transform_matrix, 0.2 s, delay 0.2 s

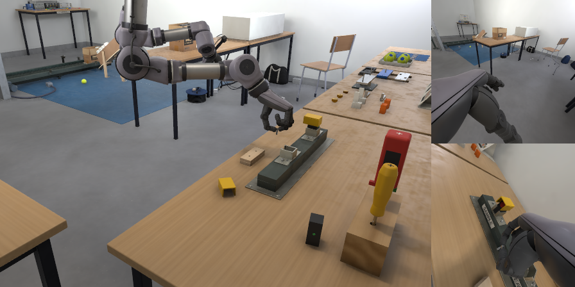R 402 -336 68, 1 -17 -99, 98 -19 5, 0, tips 15 34 108, 22 55 109, 5 44 72, -11 40 65, -27 37 58. L 361 326 103, 60 12 -79, 24 -97 4, 96, tips 15 12 123, 26 -105 124, 5 -106 125, -16 -106 122, -40 -102 103. Base. Camera 39 -1236 475, 17 89 -43, 98 -18 2
right matrix: 0.199 0.980 0.014 0.402 0.967 -0.194 -0.167 -0.336 -0.161 0.047 -0.986 0.068; gripper: 0.000; thumb: 0.015 0.034 0.108; index: 0.022 0.055 0.109; middle: 0.005 0.044 0.072; ring: -0.011 0.040 0.065; little: -0.027 0.037 0.058
left matrix: 0.758 0.245 0.604 0.361 0.214 -0.969 0.123 0.326 0.616 0.036 -0.787 0.103; gripper: 0.096; thumb: 0.015 0.012 0.123; index: 0.026 -0.105 0.124; middle: 0.005 -0.106 0.125; ring: -0.016 -0.106 0.122; little: -0.040 -0.102 0.103
base: 0.000 0.000 0.000

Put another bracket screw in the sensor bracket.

right matrix: 0.645 0.761 -0.068 0.416 0.747 -0.647 -0.155 -0.414 -0.162 0.049 -0.986 0.079; thumb: 0.016 0.036 0.108; middle: 0.005 0.044 0.073
left matrix: 0.758 0.245 0.604 0.361 0.215 -0.969 0.124 0.326 0.615 0.036 -0.787 0.104
